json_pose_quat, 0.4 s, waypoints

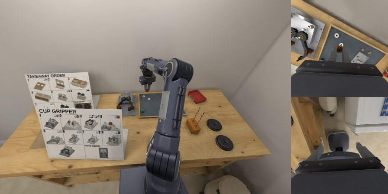R 374 -50 254, 0 0 -100, 0 -100 0, 110. L 62 738 120, -2 7 -100, 95 31 1, 16. Base. Head 84 45. Camera -20 83 688, 7 70 -71, 99 -11 0
{"right": {"position": [0.374, -0.050, 0.254], "rotation": [0.001, 1.000, 0.000, -0.001], "gripper": 0.110}, "left": {"position": [0.062, 0.738, 0.120], "rotation": [0.028, -0.585, -0.810, -0.023], "gripper": 0.016}, "base": [0.000, 0.000, 0.000], "head": [1.464, 0.784]}

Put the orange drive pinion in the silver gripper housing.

{"right": {"position": [0.373, -0.049, 0.254], "rotation": [0.000, 1.000, 0.000, 0.000]}, "left": {"position": [-0.058, 0.744, 0.114], "rotation": [0.031, -0.528, -0.848, -0.018], "gripper": 0.000}}
